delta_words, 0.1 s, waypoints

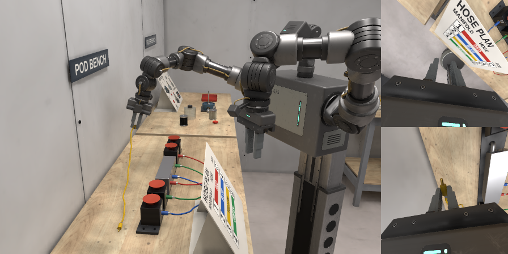R -256 488 1424, -29 96 -3, 96 28 -8, 13. L 175 357 826, 0 100 0, -42 0 91, 28. Base. Camera 733, 0 33 94, 100 0 0

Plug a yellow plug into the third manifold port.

R left 6 up 40 away 1 tipnear 1 tipleft 2 close 13 L right 1 ccw 1 B500500500
